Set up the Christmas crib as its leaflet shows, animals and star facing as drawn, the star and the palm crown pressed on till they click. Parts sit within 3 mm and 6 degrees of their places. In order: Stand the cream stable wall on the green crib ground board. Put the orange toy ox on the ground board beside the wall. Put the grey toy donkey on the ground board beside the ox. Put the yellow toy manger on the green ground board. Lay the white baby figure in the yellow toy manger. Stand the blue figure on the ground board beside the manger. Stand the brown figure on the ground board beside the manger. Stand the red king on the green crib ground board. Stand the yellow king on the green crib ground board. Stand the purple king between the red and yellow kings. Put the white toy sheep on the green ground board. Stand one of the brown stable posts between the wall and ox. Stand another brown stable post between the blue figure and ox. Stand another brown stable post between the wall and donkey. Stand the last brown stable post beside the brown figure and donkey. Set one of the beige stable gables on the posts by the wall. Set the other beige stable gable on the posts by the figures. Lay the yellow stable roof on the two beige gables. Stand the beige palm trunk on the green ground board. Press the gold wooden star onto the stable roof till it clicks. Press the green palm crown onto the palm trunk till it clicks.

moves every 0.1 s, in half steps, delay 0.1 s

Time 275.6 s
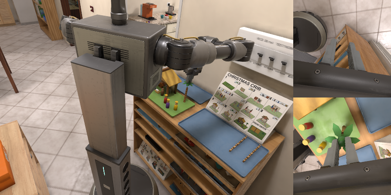C536 R579665524493599515592501538014e618582466 L429684571500600500547499588024e376587562

R501506499503500500500
hold
R499500499500500500500
hold
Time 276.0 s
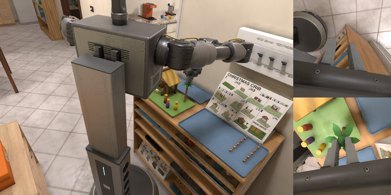C536 R579667524493598516592501538014e618584466 L429684571500600500547499588024e376587562

R500504500
R503510500499500499500
R503514500
R500514500
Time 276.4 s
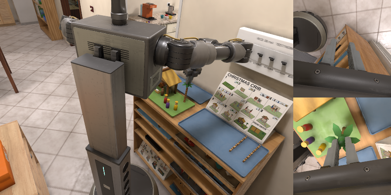C536 R579668524493598516592501538014e618584466 L429684571500600500547499588024e376587562

R499514501
R499512501
R500512500
R500510500
